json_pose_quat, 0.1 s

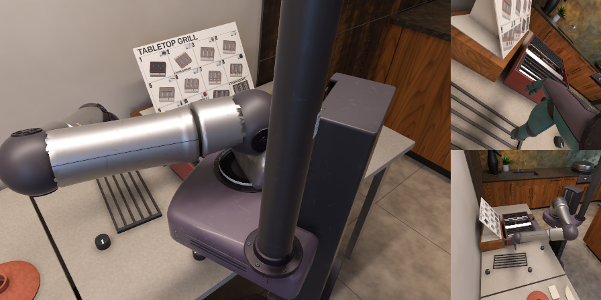R 449 -95 143, -1 -1 -100, -45 -90 1, 88, tips 15 -5 124, 24 99 125, 6 98 126, -10 40 66, -22 39 59. Base. Camera -151 461 833, 39 -67 -64, -86 -51 1
{"arm": {"position": [0.449, -0.095, 0.143], "rotation": [0.004, 0.973, -0.229, -0.003], "gripper": 0.088, "thumb": [0.015, -0.005, 0.124], "index": [0.024, 0.099, 0.125], "middle": [0.006, 0.098, 0.126], "ring": [-0.010, 0.040, 0.066], "little": [-0.022, 0.039, 0.059]}, "base": [0.000, 0.000, 0.000]}

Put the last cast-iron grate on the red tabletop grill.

{"arm": {"position": [0.484, -0.082, 0.111], "rotation": [0.005, 0.970, -0.244, -0.003]}}
